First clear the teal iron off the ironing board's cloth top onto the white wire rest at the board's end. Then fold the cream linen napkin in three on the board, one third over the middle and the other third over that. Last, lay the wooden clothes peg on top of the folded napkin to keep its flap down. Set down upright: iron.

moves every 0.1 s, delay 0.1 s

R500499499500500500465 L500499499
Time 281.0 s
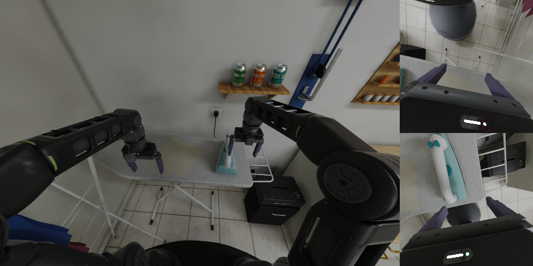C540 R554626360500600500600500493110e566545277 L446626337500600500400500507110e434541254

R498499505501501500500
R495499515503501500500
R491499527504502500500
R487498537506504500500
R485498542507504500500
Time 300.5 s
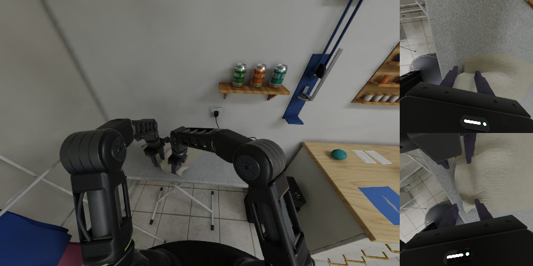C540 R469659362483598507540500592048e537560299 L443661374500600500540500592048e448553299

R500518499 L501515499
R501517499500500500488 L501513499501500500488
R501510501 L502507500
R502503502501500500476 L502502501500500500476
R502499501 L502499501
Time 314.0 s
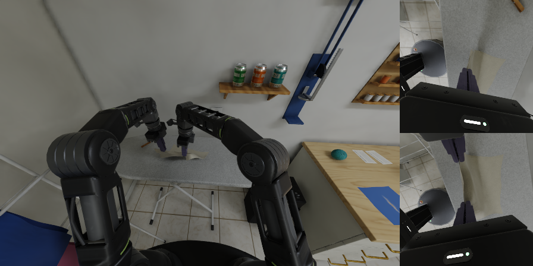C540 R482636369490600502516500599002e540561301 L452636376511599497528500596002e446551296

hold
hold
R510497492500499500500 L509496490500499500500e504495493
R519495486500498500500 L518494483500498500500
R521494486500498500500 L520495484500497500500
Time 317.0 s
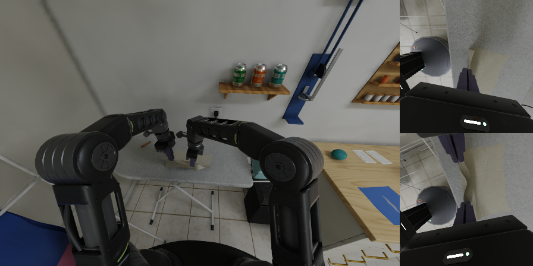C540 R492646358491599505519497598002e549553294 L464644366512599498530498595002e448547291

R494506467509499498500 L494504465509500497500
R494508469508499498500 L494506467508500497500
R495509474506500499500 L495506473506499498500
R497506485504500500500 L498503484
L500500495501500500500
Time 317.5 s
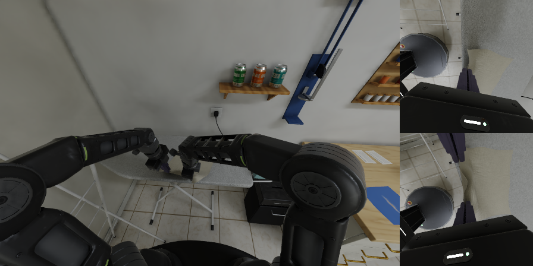C539 R489650343493598519518482597002e551546281 L461647351517598513528482594002e432543269

L501500499
hold
hold
R501504501496499502500 L500503500496498502500
R502509503492498505500 L501507501492496504500
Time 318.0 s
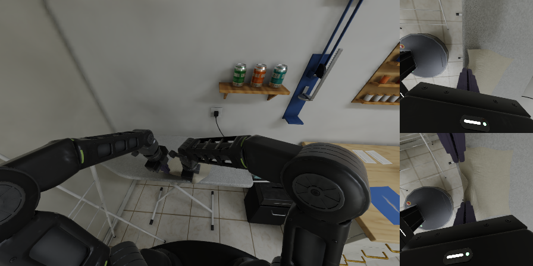C540 R489651343493598519517483597002e551545280 L461648350516598513528483595002e431543267

R504511507490497508500 L503509503490495506500
R504511509490497509500 L503508504489494507500
R504509510490497508500 L504506506489493506500
R505507512489497508500 L504505507490493506500
R506506515489496506500 L506503509491494504500
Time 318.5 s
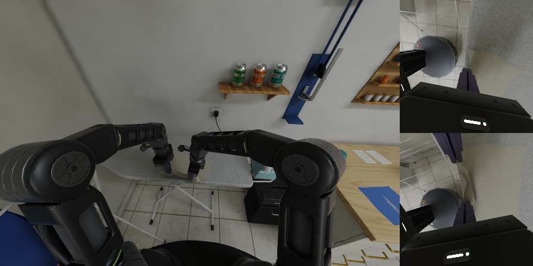C540 R491657348479598499513504599002e555551290 L462652353505600494517505598002e443544282

R508505518490494504500 L509501512493495501500
R510503520491494502500 L511501514494495500500
R512502520492494501500 L513502514495495499500
R516503519493493500500 L515505513497496499500
R519503518494494499500 L516508513
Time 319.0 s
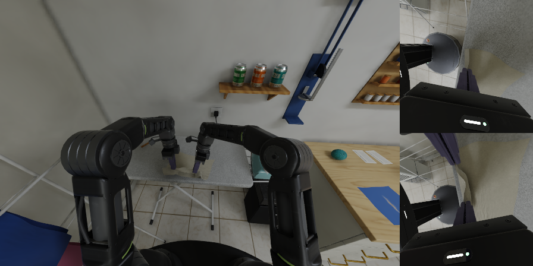C540 R496659358475594479501522597002e556563305 L467654360505598482508518598002e453550295

R516503515496500500500 L513510514500501501500
R511505512497506503500 L509511516501505504500e519513517
R508505509498509504500 L505511516501506506500e520514516
R505503506498509503500 L503510515501506506500e516514514
R502501503499505502500 L501505509501504503500e509509509
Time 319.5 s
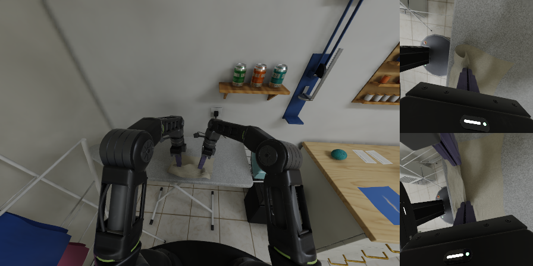C540 R502661366470592473506530595002e557571311 L473660369498598482512519597002e461556304

R500500501500502501500
hold
R500499498
hold
hold
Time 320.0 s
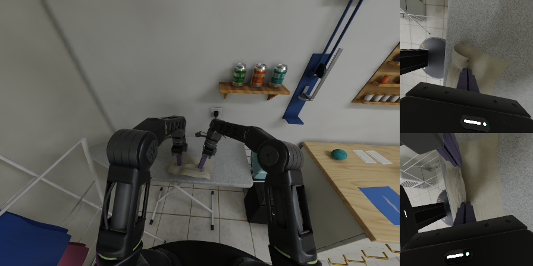C540 R502662366468591474509530595002e559572312 L473660370496598482515518597002e463558306

hold
L499500499
hold
L499500499
L499499499
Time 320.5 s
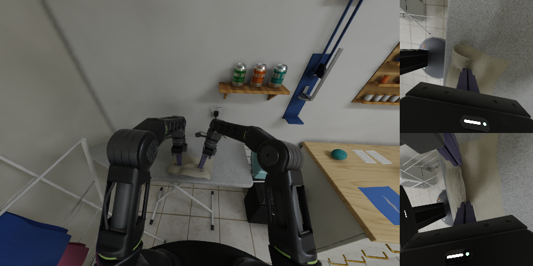C540 R502662366468591474509530595002e558572311 L473661370496598482514518597002e463558306

hold
hold
R501503499505500499500
R501507499509500499500
R500507499510500499500
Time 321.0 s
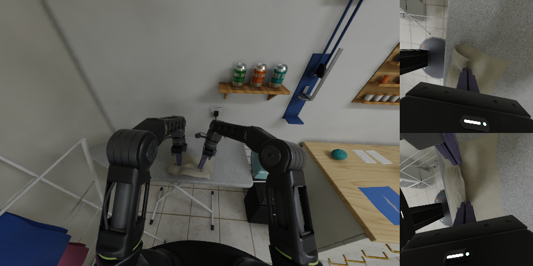C540 R502663366468592478509526596002e559570310 L472661370496598482514518597002e463558306

R500505500509500499512
R500503500
hold
hold
hold
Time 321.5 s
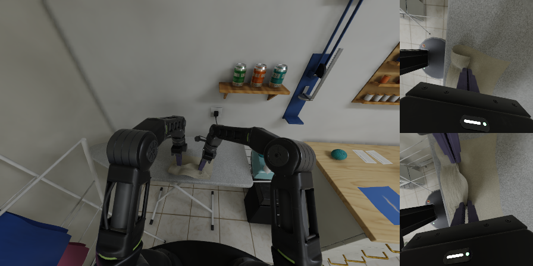C540 R502665367469594487509516598014e560566307 L472661371496598482514518597002e463558306

R500499498
hold
hold
hold
hold
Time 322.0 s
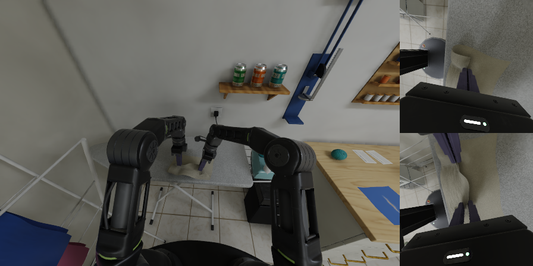C540 R502665367469594487509516598014e560566307 L472661371496598482515518597002e463558306

hold
hold
hold
hold
hold
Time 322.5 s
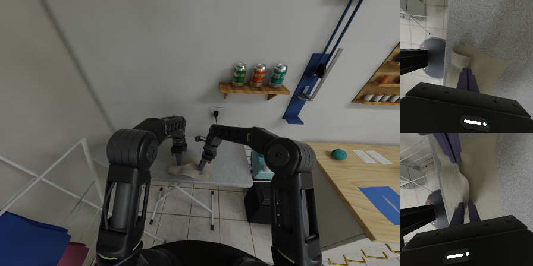C540 R502665367469594487509516598014e560566307 L472661371496598482515518597002e463558306

hold
hold
hold
hold
hold
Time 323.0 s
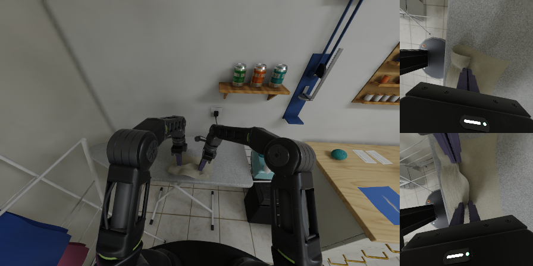C540 R502665367469594487509516598014e560566307 L472661371496598482515518597002e463558306

hold
hold
hold
hold
hold
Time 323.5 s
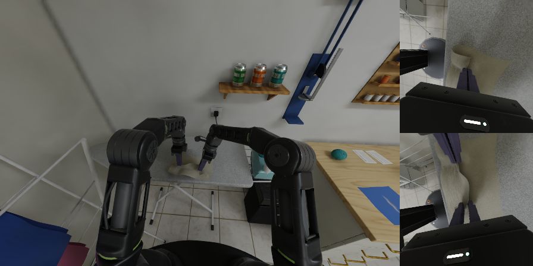C540 R502665367469594487509516598014e560566307 L472661371496598482515518597002e463558306

hold
hold
hold
hold
hold
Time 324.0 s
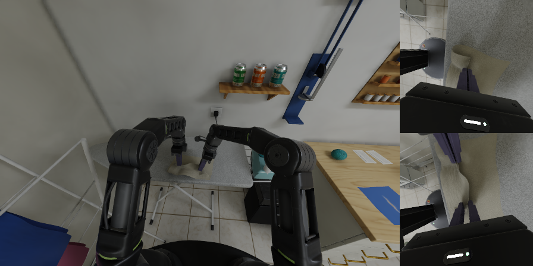C540 R502665367469594487509516598014e560566307 L472661371496598482515518597002e463558306

hold
hold
hold
hold
hold
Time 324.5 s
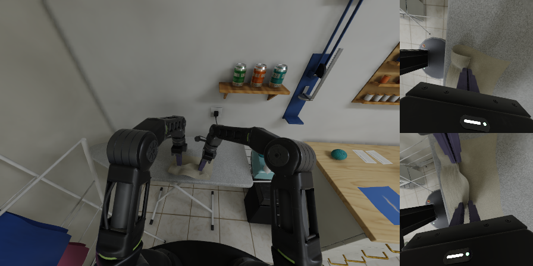C540 R502665367469594487509516598014e560566307 L472661371496598482515518597002e463558306

hold
hold
hold
hold
hold
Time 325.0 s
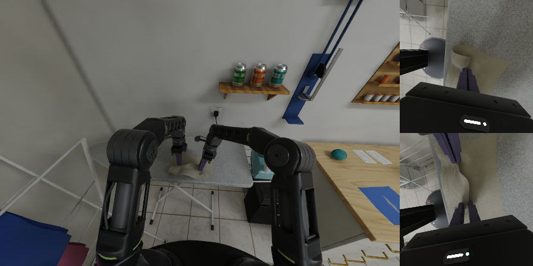C540 R502665367469594487509516598014e560566307 L472661371496598482515518597002e463558306

hold
hold
hold
hold
hold
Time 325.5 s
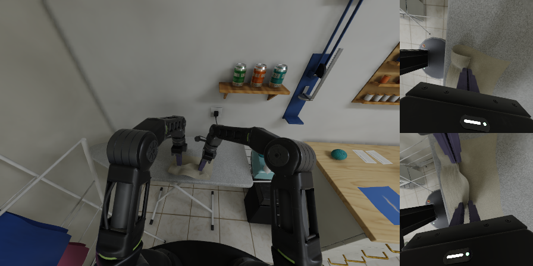C540 R502665367469594487509516598014e560566307 L472661371496598482515518597002e463558306

hold
hold
hold
hold
hold
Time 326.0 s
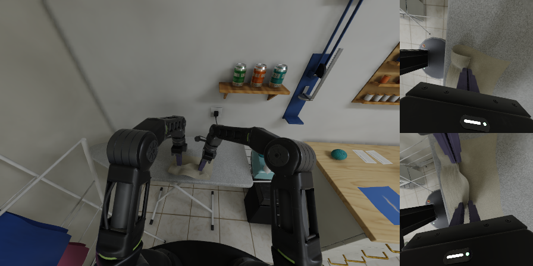C540 R502665367469594487509516598014e560566307 L472661371496598482515518597002e463558306

hold
R496499500
R492499500
R490500500
R491500500
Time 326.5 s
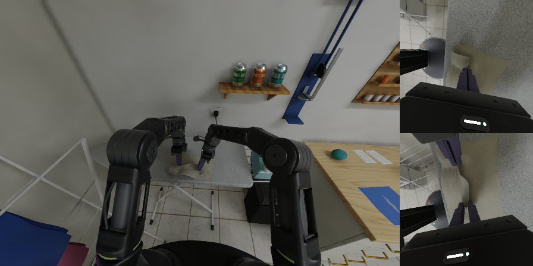C540 R500665367469594487509516598014e559566307 L472661371496598482515518597002e463558306

R495499500
hold
hold
R500499499501500500486
hold
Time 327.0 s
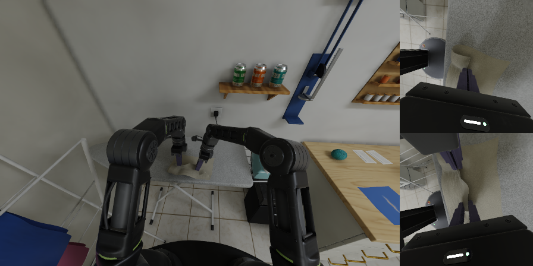C540 R498665367469594487509516598014e558567308 L472661371496598482515518597002e463558306

R500499499500500500500
hold
hold
hold
hold
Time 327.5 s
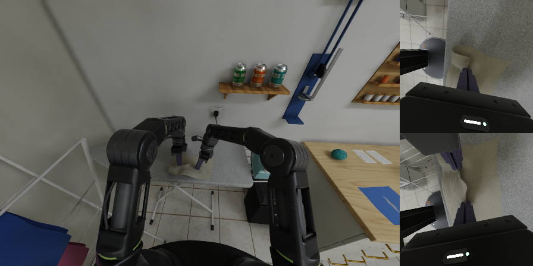C540 R498665367469594488509516598002e558567308 L472661371496598482515518597002e463558306

hold
R500488494505502500500 L500490495503501502500
R500477489510504499500 L500481491507502503500
R499471485513504499500 L501475488510502504500
R499473485514505498500 L501476489510502504500
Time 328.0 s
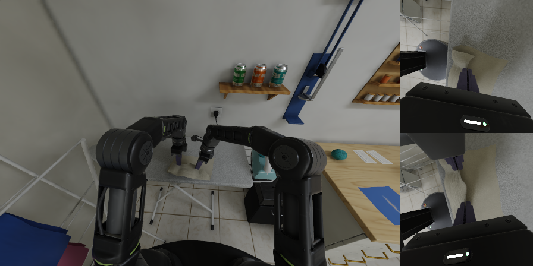C540 R498659364469595498513506599002e560560302 L472655368493599490516512598002e462554301

R500477486514505498500 L500480490510502504500
R500482487514505499500 L500484489511502504500
R499488487514505499500 L500489489511502504500
R499494487515504499500 L500494489511502503500
R500498488515502499500 L500498490511502502500
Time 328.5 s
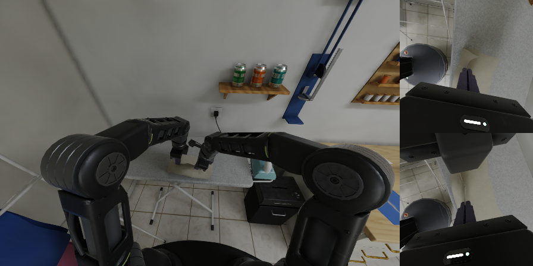C540 R498649357472592527522479595002e563547282 L473647363486598510519493598002e457544285

R500501488515500500500 L501499490511501502500
R500504489515500501500 L501501490511501501500
R500507490514500501500 L502502491510501501500
R499508493512500500500 L501503492508500501500
R499507494508500500500 L500503495506500500500
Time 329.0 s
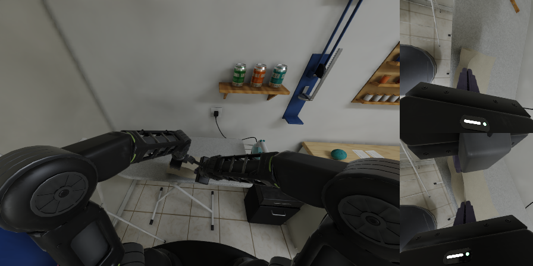C540 R498652352471581551523454586002e560541269 L473648358483594530522474594002e450541274

R499517487502499499500e441499473 L499502496505500500500
R501516489502500499500e414510460 L501502496504501500500
R501495502507501500500e424515454 L501501496503501500500
R500486506507500501500e465510473
R501493502e491503491 L501500499
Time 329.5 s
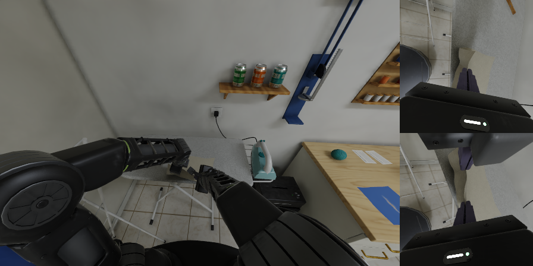C539 R498655350471577558522447582002e527544252 L474649357484592537523467592002e448541272

Re497501498
hold
hold
hold
hold
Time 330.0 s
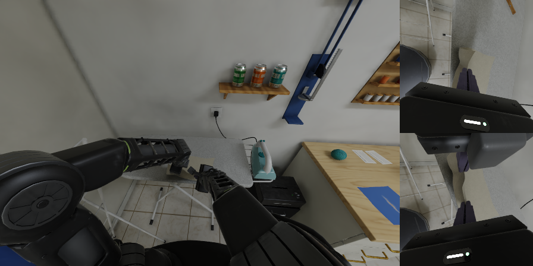C540 R498655350471576558522446581002e524545250 L474649357484592537523467592002e447541271

hold
hold
hold
R500497493498502501500 L500498494500501500500
R499496486496503501500 L499497488499502501500
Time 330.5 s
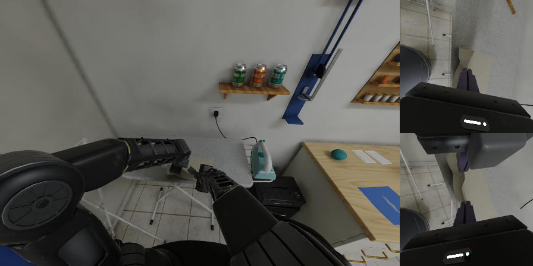C540 R498655349471576558522446581002e524545250 L473649356484592537523467592002e447541271

R499496483496502501500 L499497486498502501500
R499496485496502501500e562489521 L500497487497502501500
R500496491e551494520 L500498492
Re522499508
hold
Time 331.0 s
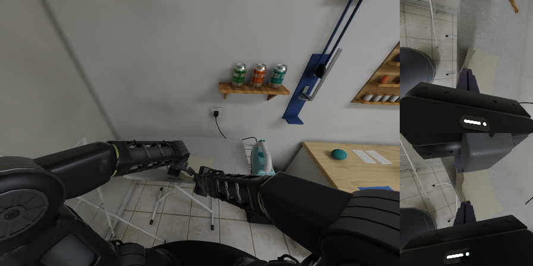C540 R497653343471579554526452584002e548539256 L473648351484593534526471592002e442541269

hold
hold
hold
R500499500 L501500499500501500500
hold
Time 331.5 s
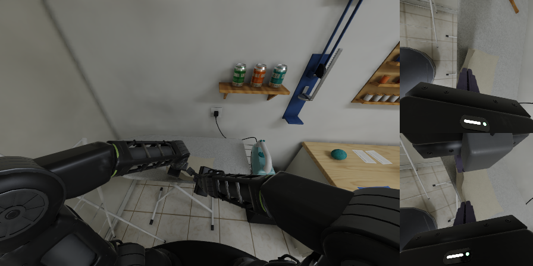C540 R497653343472579554526452584002e549539256 L473648351484593534526471592002e442541269

hold
hold
R500504502498500500500 L501500502499500499500
R501505506496499500500 L501501505497500498500
R503504509495499501500 L501502506496499498500
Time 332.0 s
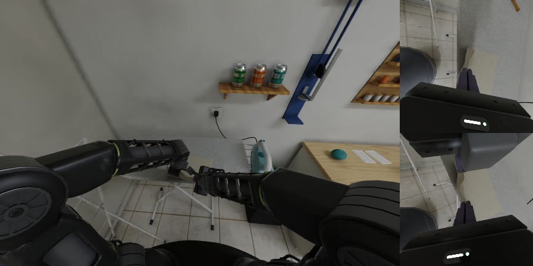C539 R497654344472580552526454585002e550539259 L473648352485593533526472592002e443541270

R503503509495498501500 L502503506496499498500
R503504510494498500500 L502503507495500497500
R503506512492498500500 L501503509493500496500
R502507513490497501500 L501504511492500495500
R502507515488497501500 L502505513491500495500
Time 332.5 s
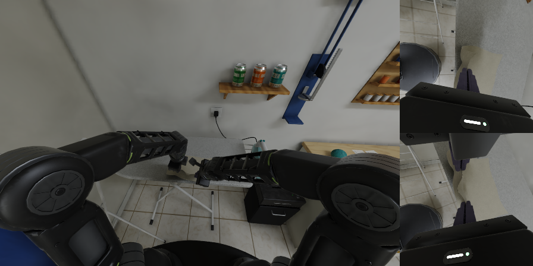C540 R498657351470586541523465591002e561543273 L474650356490597522524481595002e448541275

R501506516486498502500 L502505515490499495500
R499504515485500502500 L501504516490499497500e520510528
R498503514486502502500 L499503516490500498500
R498502513486503502500 L497503515490500499500
R498502513485503502500 L496504514490499499500
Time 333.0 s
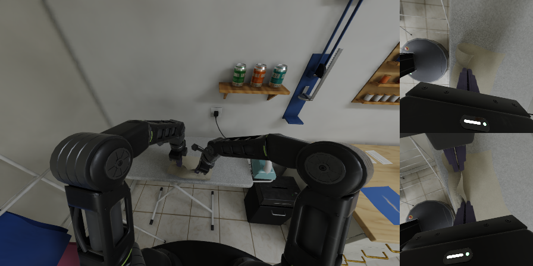C540 R498659359467593517524491597002e566551290 L474653365497600503522498597002e457546288

R499504513486500501500 L498507512491497499500
R501508514488495501500 L499511509491495500500
R502511513491492500500 L499513506492494501500
R503513511492491500512 L499514504494494501500
R502509506495494500500 L499510502496496500500
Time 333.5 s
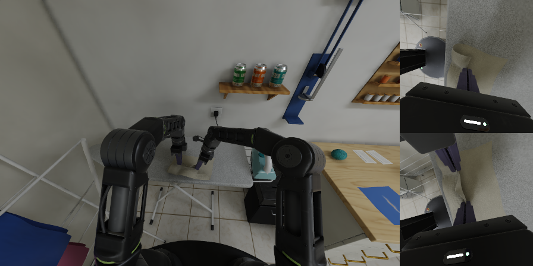C540 R498664366466594493517514598002e564564305 L473659371497599486515515598002e463555303

hold
hold
hold
hold
hold
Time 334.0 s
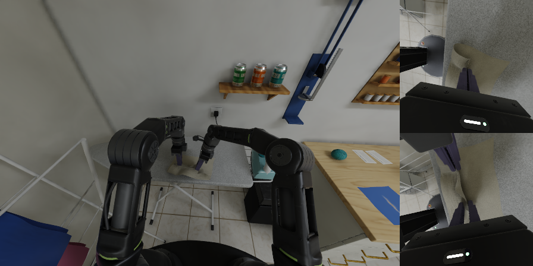C540 R498665368466593489514517598014e563569309 L473661371498599483513517598002e463558306

R497499500
R494499500
R492499500
R492499501
R495499500
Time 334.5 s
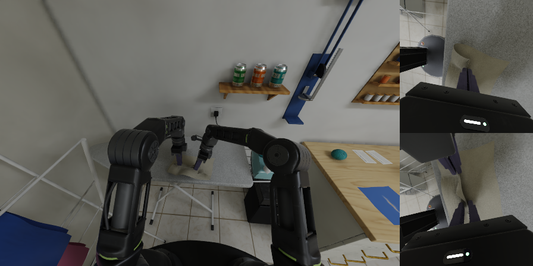C540 R496665368466594489514517598014e561569310 L473661371498599483513517598002e464558306

hold
R500499499
R500499500500500500486
hold
hold
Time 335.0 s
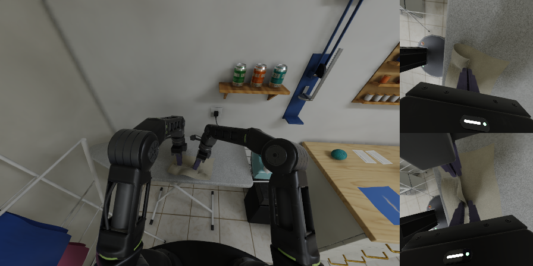C540 R495665369466594489514517598014e560570310 L473661371498599483513517598002e464558306

R500500498
hold
hold
hold
hold
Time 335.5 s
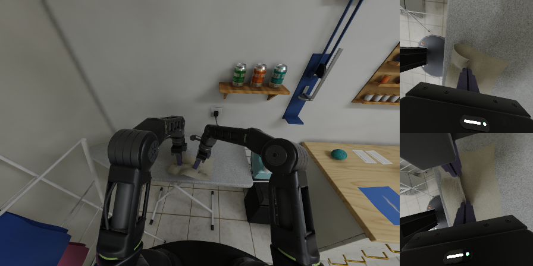C540 R495665368466594489514517598002e560570310 L473661371498599483513517598002e464558306

R500498500505498502500 L499498500503501499500
R499497501510496504500 L498498501507501498500
R499495500513495505500 L498496500510501497500
R500494500514495506500 L498496499511502497500
R500492499515494506500 L498496498511502496500
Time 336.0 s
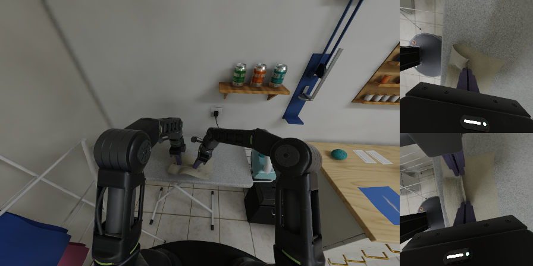C540 R494664369461592500507503600002e564566307 L472660372501600494515505599002e461554302

R500492498515494506500 L499495498511502496500
R500491497515494507500 L499494498511501496500
R501490497514494507500 L500494497511501497500
R501490496514494506500 L500494497511502497500
R501489495514495506500 L500494496510503497500
